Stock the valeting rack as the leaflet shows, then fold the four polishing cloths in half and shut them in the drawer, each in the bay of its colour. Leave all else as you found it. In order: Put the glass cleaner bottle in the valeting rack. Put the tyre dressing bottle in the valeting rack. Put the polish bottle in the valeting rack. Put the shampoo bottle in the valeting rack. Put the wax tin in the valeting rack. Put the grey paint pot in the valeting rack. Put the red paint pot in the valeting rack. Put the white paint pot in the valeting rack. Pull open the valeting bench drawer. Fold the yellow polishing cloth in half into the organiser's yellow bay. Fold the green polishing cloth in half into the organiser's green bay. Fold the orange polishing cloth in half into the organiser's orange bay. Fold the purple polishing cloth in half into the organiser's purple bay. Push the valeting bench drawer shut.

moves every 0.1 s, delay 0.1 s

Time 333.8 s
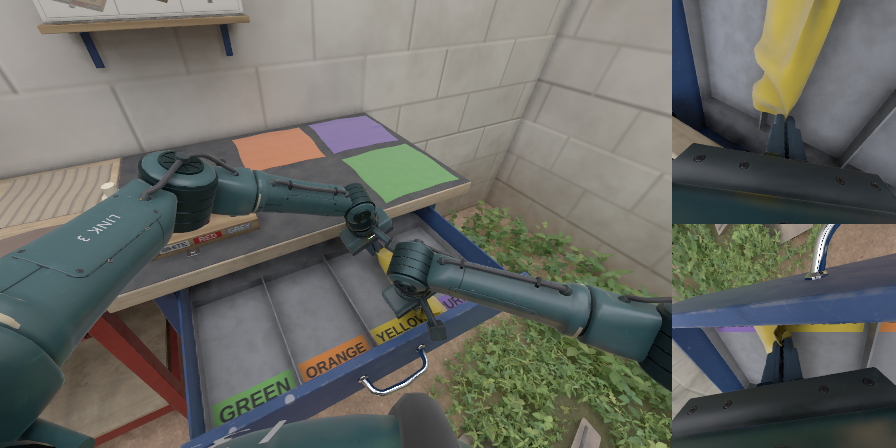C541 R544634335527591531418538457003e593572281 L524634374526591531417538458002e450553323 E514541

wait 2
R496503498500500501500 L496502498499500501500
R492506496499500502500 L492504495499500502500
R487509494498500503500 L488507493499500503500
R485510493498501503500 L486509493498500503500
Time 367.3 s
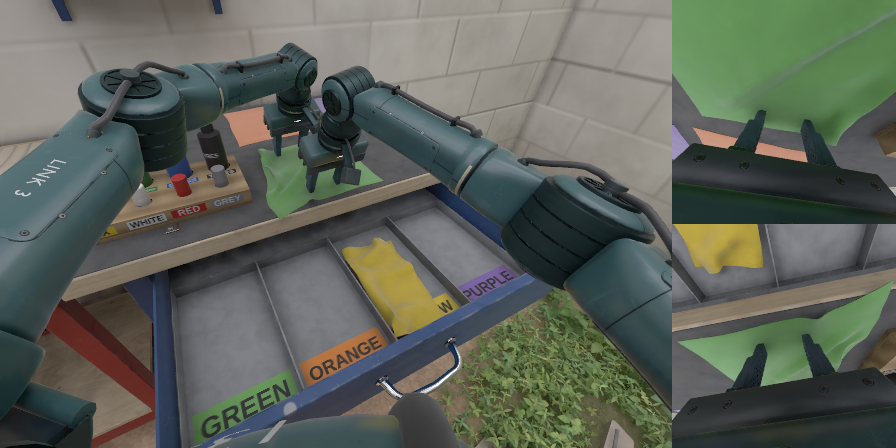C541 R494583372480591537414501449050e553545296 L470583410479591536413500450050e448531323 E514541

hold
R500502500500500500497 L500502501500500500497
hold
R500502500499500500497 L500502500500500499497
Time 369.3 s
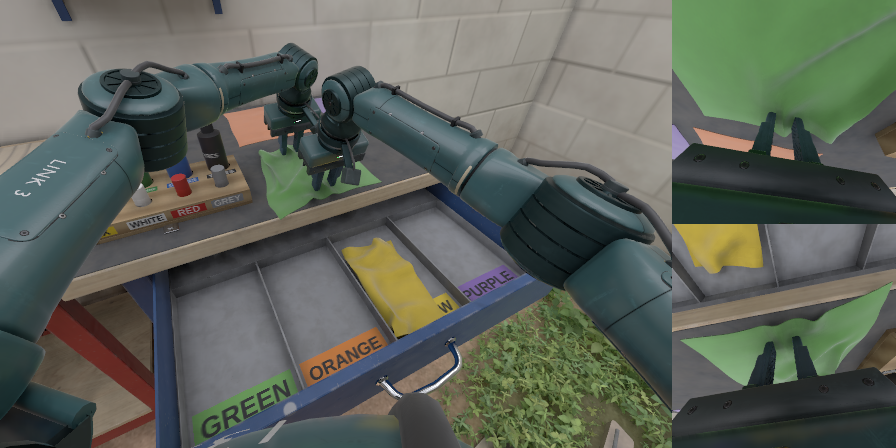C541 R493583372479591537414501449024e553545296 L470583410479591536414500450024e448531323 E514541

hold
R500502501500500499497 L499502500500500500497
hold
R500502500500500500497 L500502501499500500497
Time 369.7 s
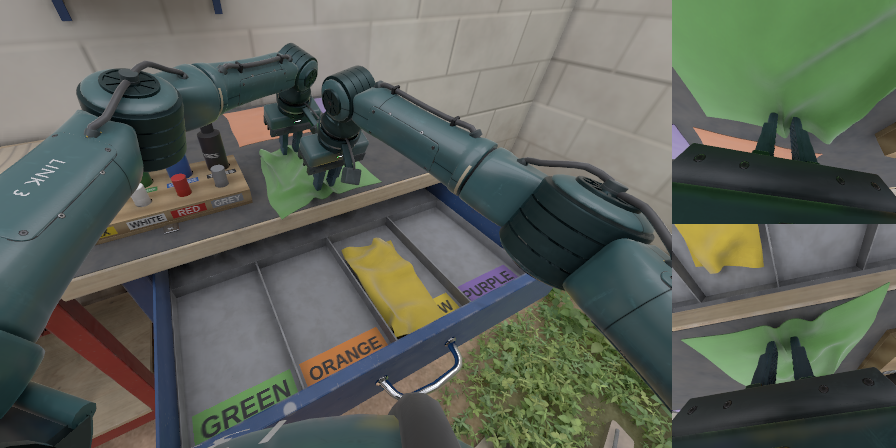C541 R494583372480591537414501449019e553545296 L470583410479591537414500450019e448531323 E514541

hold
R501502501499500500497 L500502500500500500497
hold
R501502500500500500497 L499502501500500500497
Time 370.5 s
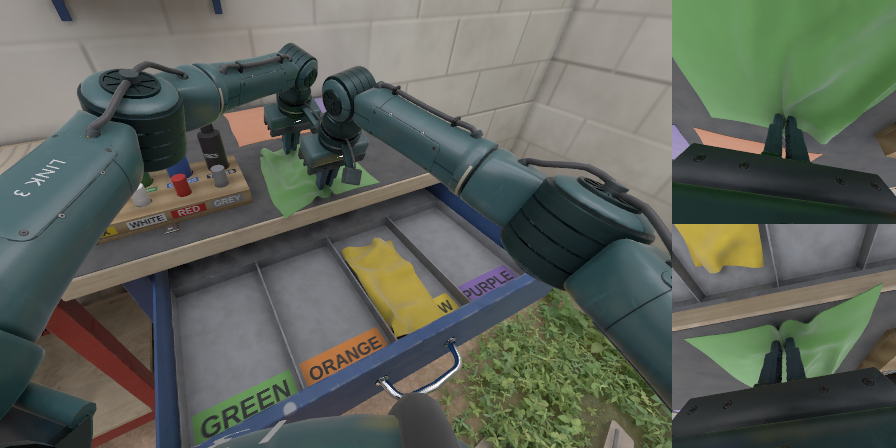C541 R494583372479591537414501449007e553545297 L470583410479591537413501450006e448531323 E514541

hold
hold
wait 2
L499502500500500500507
hold
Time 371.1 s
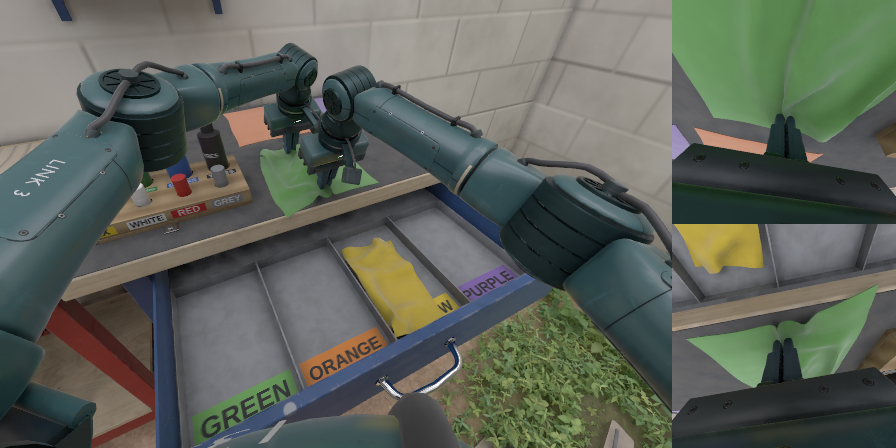C541 R494583372479591536414501449002e553545296 L471583410479591537413501450002e448531323 E514541

hold
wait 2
L499502501499499500490
R500501500 L499500500
R501495499 L500494499
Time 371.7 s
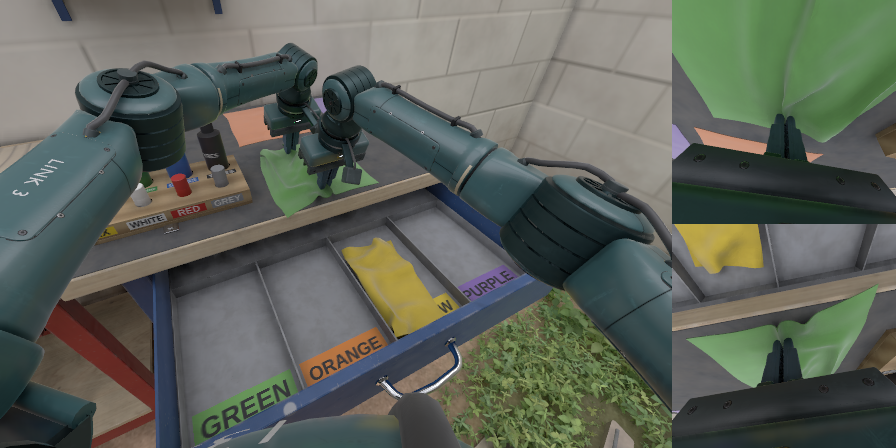C541 R494583372479591536414501449002e553545296 L471583410480591536414501450002e448531323 E514541

R502487498 L500486497
R502477497 L500477495
R502472496 L501472495
R502471494500501499500 L502471494e499482496
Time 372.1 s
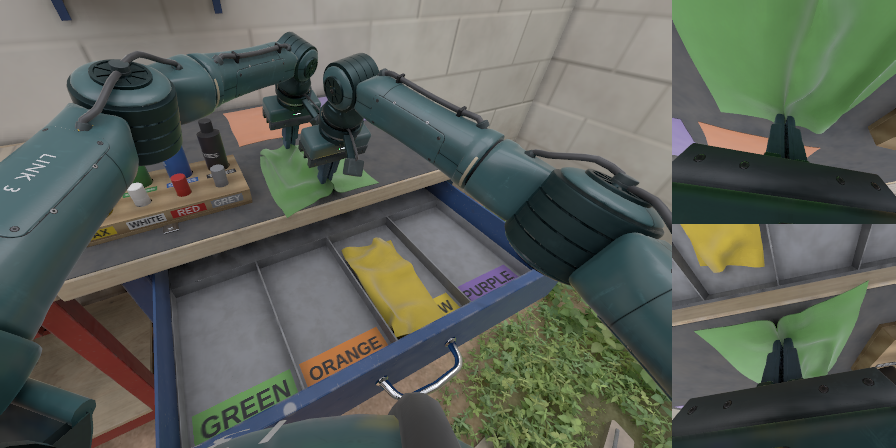C541 R494578371479591536414500449002e553542296 L471577408479591536414500450002e447528323 E514541

R503473492499501499500e503482500 L504472492499501499500
R504473489499501499500 L506473489498501499500
R506473488499501499500 L507473487498501499500
R506476485498500499500 L508475486
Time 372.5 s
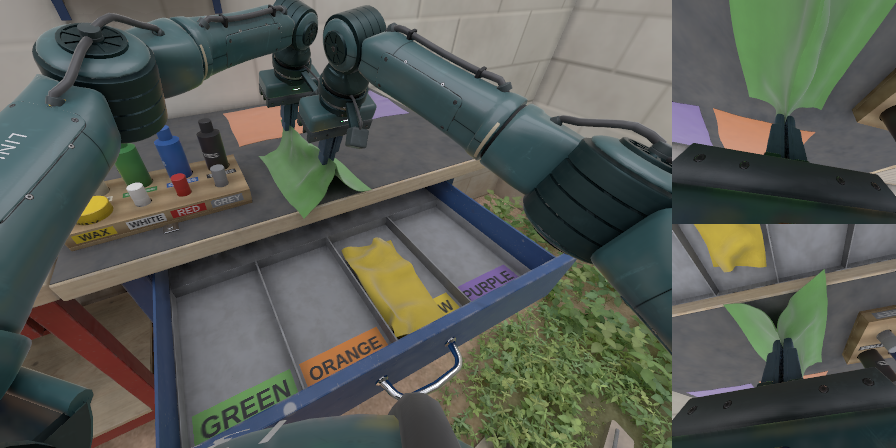C541 R496566368481592535413501450002e556535296 L472565405480592535413501450002e446521321 E514541

R507479483498501499500 L508478485499501499500
R509483480499501498500 L511484483499501498500
R512487478499501498500 L513488479499501498500
R512490475499501497500 L513491476499501497500
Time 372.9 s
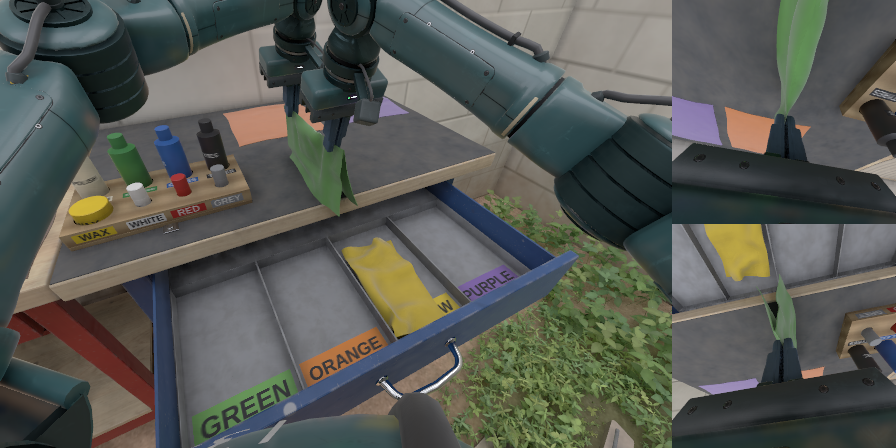C541 R499556361483592534413502451002e561532296 L476556398483592534413501452002e443515319 E514541

R511493473499501497500 L512493474499501497500
R511494473500500497500 L512494473499500497500e486489494
R512495474500500497500 L514496472500500497500
R512497473500501497500 L514498473500501496500
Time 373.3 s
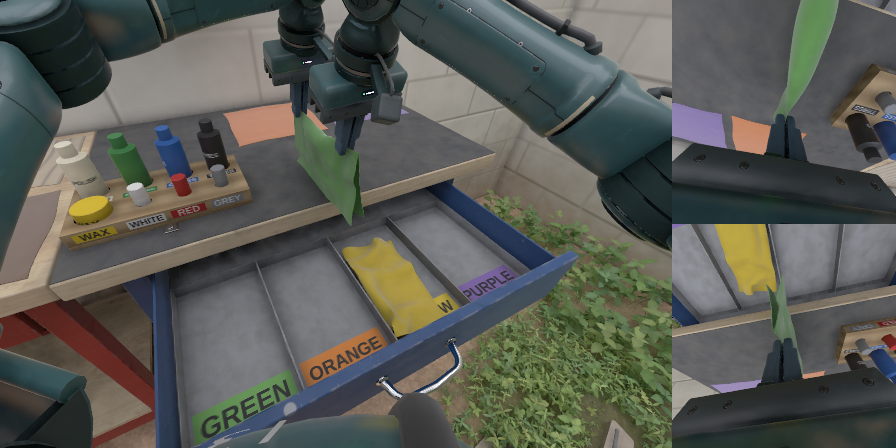C541 R505552348488593534413506452002e571531295 L483552386487593534412505452002e435510316 E514541

R511498472500501496500e516494496 L513500474500501496500
R511499472500501496500e520487493 L512501474500501496500
R511501473500500496500e518486493 L511501473501500496500
R511502473500500496500e519484491 L512501473501500496500
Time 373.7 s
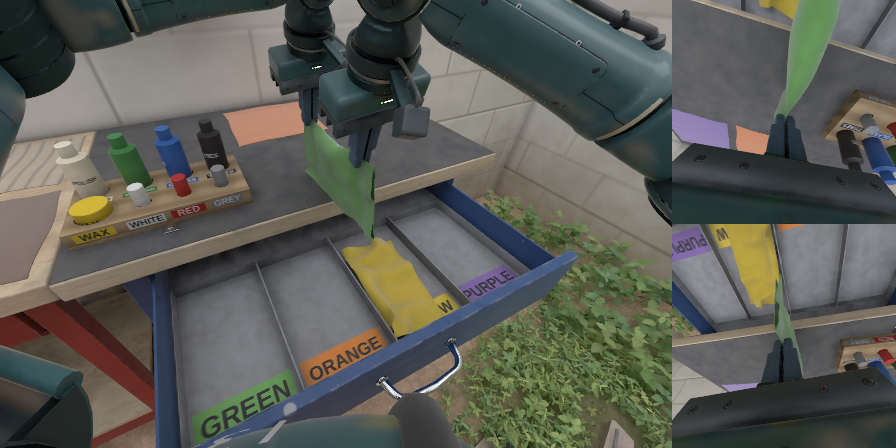C541 R509551338492593535412511453002e577529293 L488552376492593535412509454002e431509315 E514541

R511503472500500496500e517485491 L513501474500501496500
R511502472500501496500e515482490 L513501474500501496500
R511502472500501496500e514483490 L512500473501500496500
R511501473501501497500e512488491 L511500472501500497500
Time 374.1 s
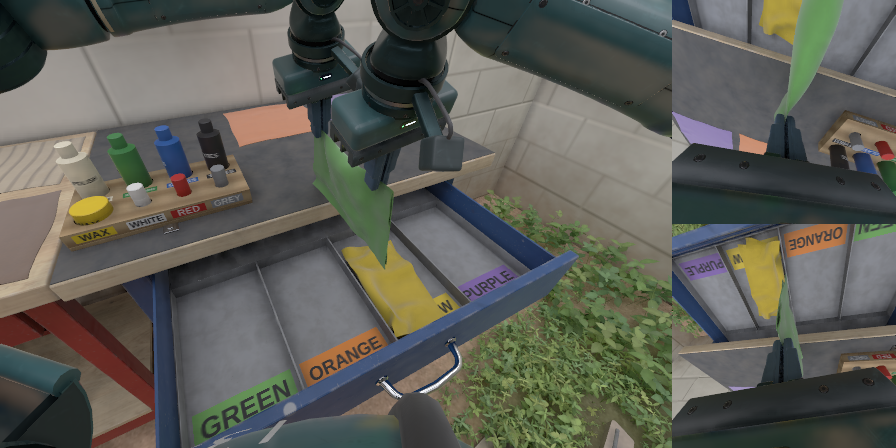C541 R514553326498593536413516454002e585522289 L493553365498593536412515454002e427507313 E514541

R510501474501500497500e511488491 L510501474501501497500
R509501479500500497500e508486491 L508501479500501497500
R506500486e506488493 L505500485
R503500493500500499500 L503500493500500499500
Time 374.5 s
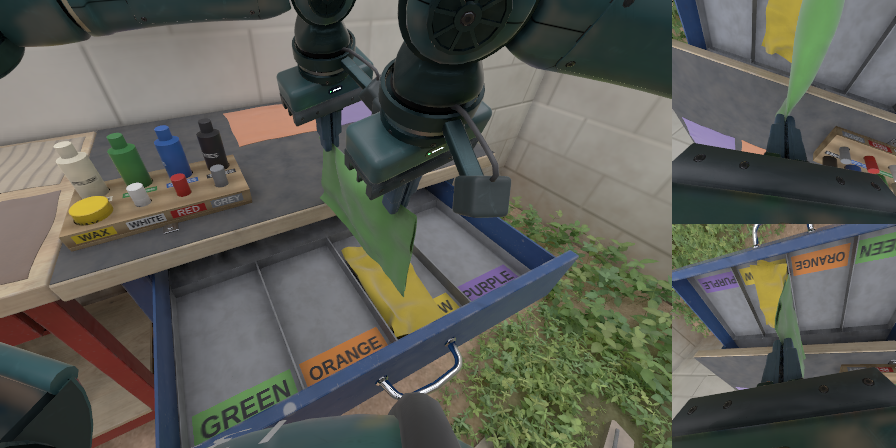C541 R519553315503593538413521455002e590515285 L498553353502593537413520455002e425506312 E514541

hold
L500500500
hold
hold
hold
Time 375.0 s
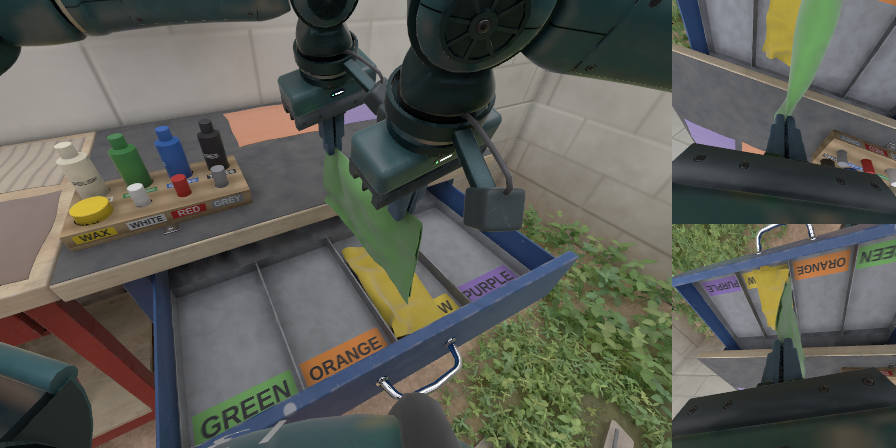C541 R519553313503593538414522455002e591515284 L498553352503593538413521455002e425506312 E514541

hold
B499501500
B494505500
B487513500
B479522500
B473528500
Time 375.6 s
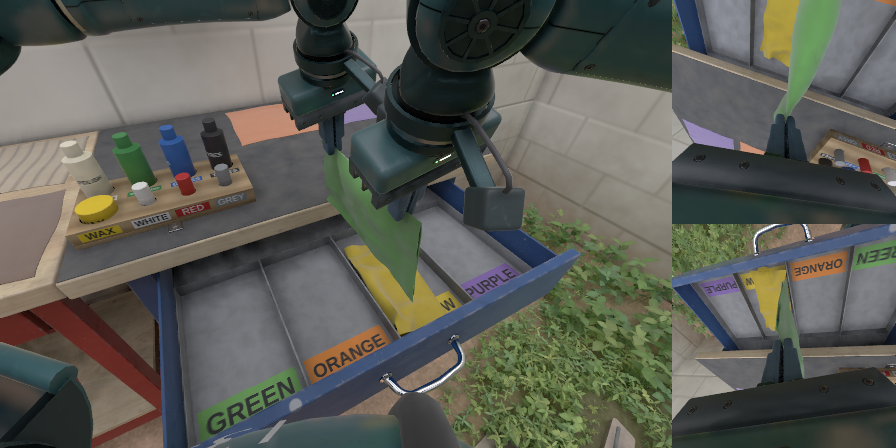C542 R519553313503593538414521454002e590515284 L498553352503593537413521455002e424506312 E514541

B470529500
B472527500
R501500500 B477522500
B485515500
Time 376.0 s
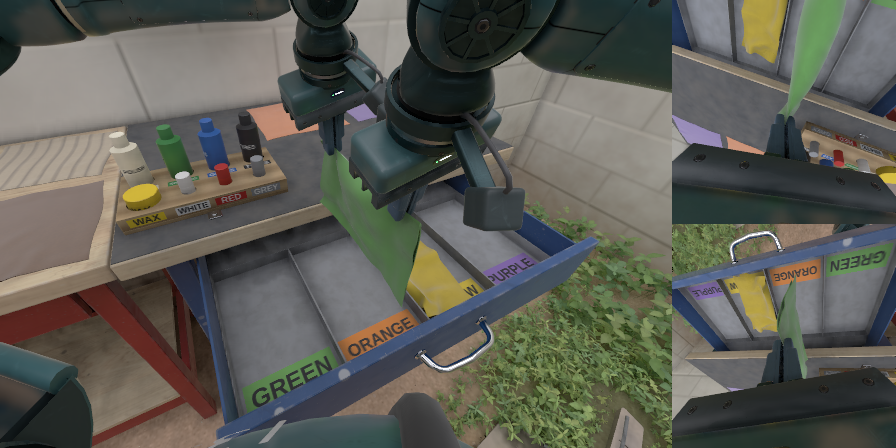C541 R519553314503593538414522454002e591515285 L498553352503593538413521455002e425506312 E514541

B494506500
hold
hold
B499501500
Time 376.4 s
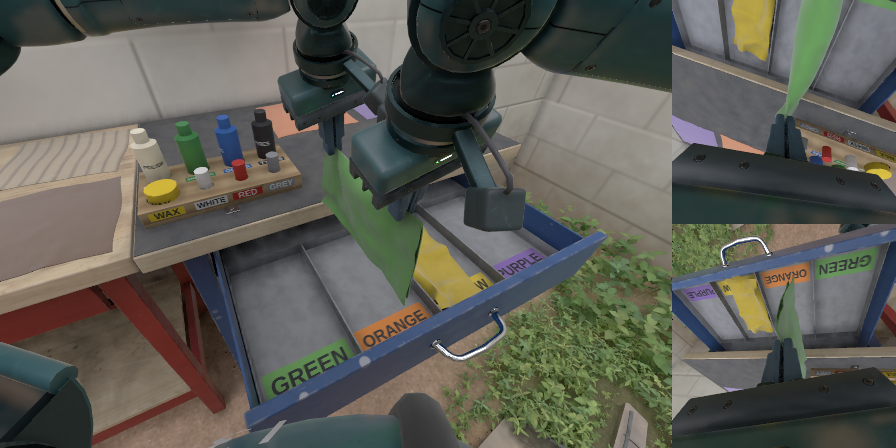C541 R519553313503593538414522455002e591515284 L498553352503593538413521455002e425506312 E514541

hold
hold
hold
hold
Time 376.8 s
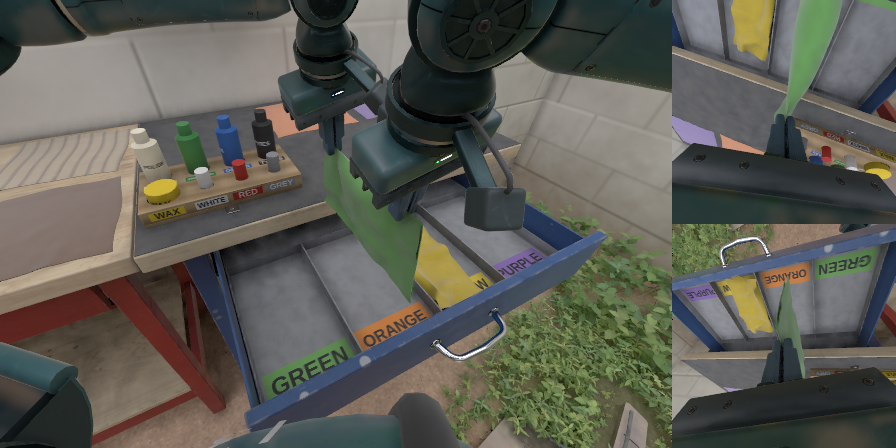C541 R519553313503593538414522455002e591515284 L498553352503593538413521455002e425506312 E514541

hold
hold
hold
hold
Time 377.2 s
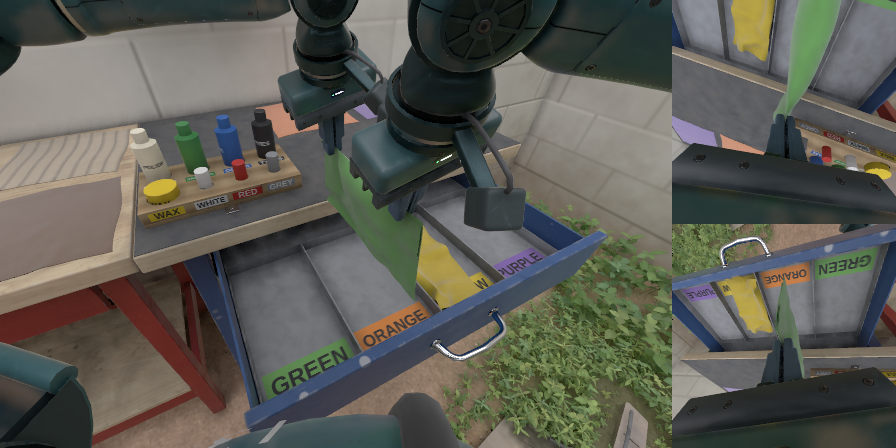C541 R519553313503593538414522454002e591515284 L498553352503593538413521455002e425506312 E514541

hold
hold
hold
hold
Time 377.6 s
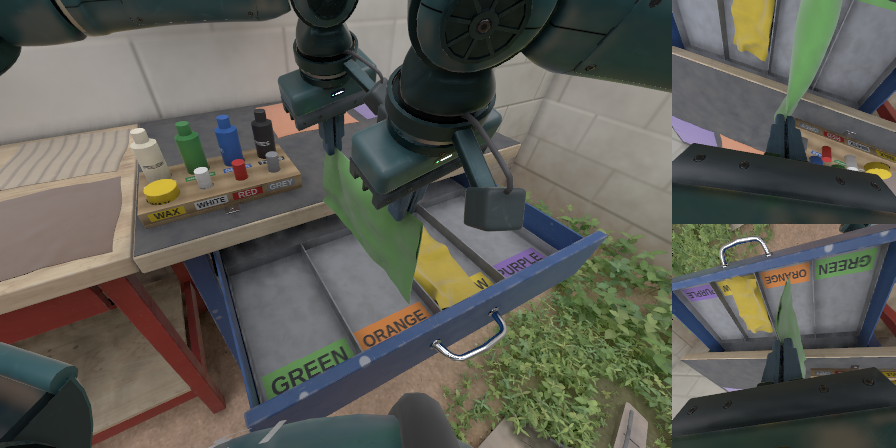C541 R519553313503593538414522454002e591515284 L498553352503593538413521455002e425506312 E514541

hold
hold
hold
hold
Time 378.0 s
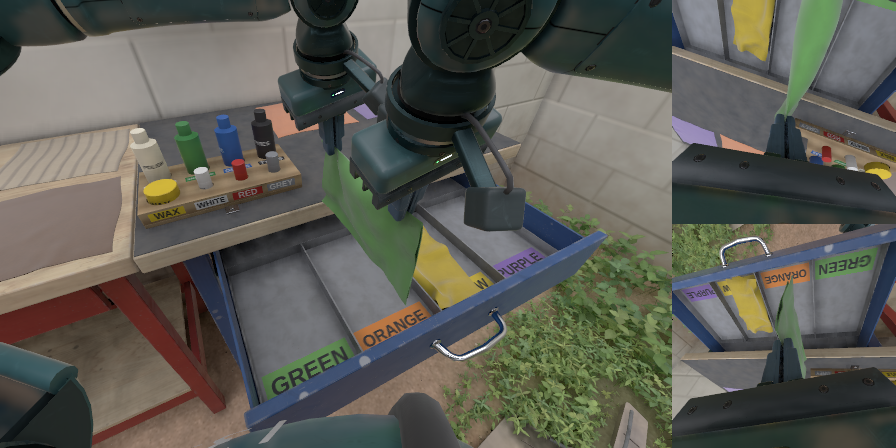C541 R519553313503593538414522454002e591515284 L498553352503593538413521455002e425506312 E514541

hold
hold
hold
hold
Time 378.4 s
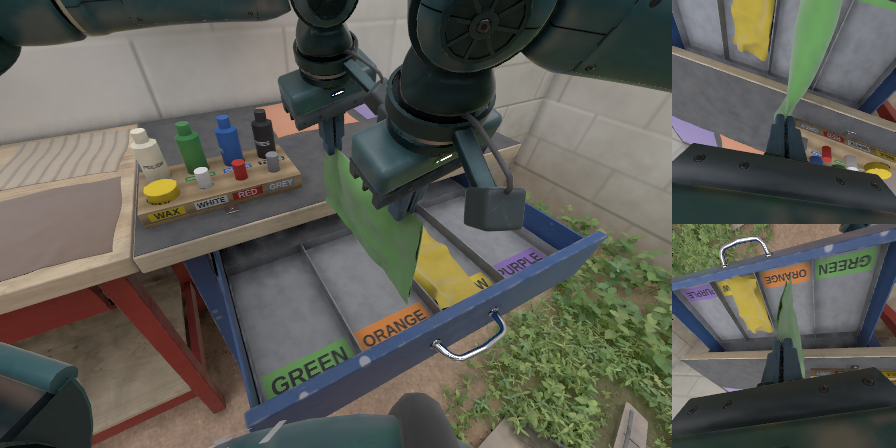C541 R519553313503593538414522454002e591515284 L498553352503593538413521455002e425506312 E514541

hold
hold
hold
hold
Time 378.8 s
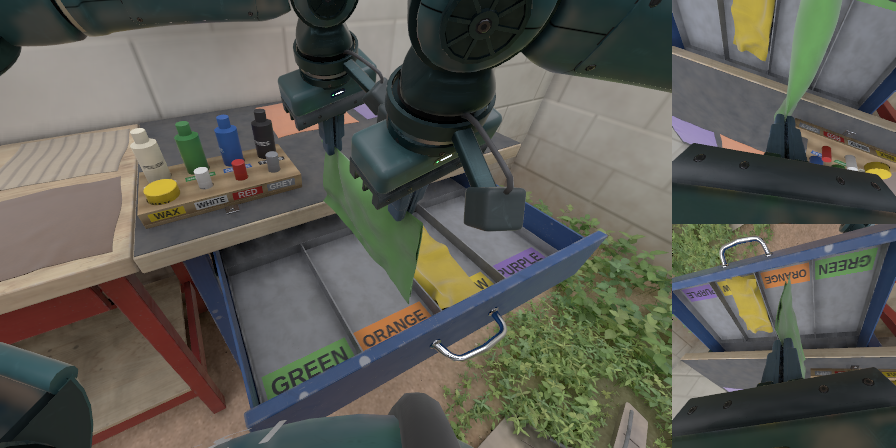C541 R519553313503593538414522454002e591515284 L498553352503593538413521455002e425506312 E514541

hold
hold
hold
hold
R500507500500500499500 L500507501500500499500
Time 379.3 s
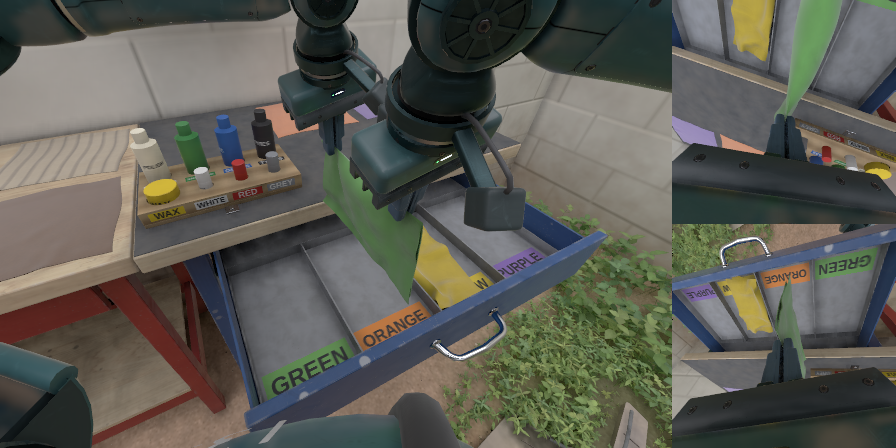C541 R519553313503593538414522454002e591515284 L498553352503593538413521455002e425506312 E514541

R500515500501500497500 L501515502501500497500
R501522501501500496500 L502522503501500496500
R502524502501501495500 L502525502501501495500
R503526502501501495500 L501527502501501495500
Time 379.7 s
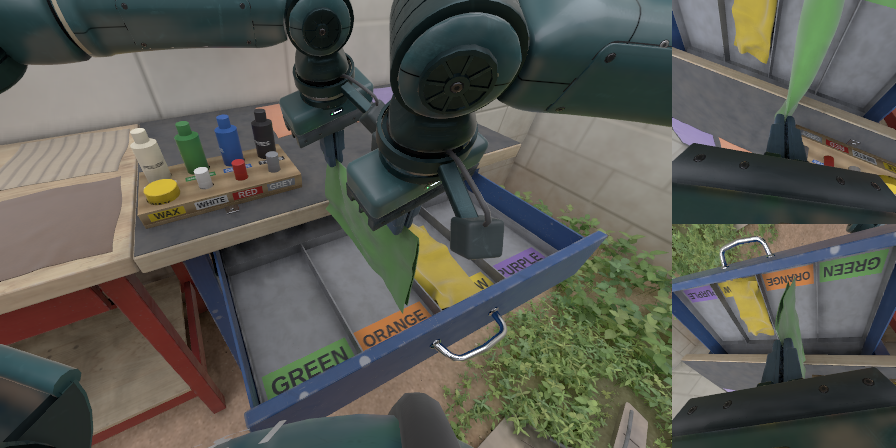C541 R520561314509592539415527455002e589518286 L499561353508592539414526456002e422510313 E514541

R502526502501500495500 L499527502501500495500
R502526502501500495500 L500527502501500494500e491512501
R502527501501500495500 L501527501501501495500
R501526501502500496500 L500526500502500495500
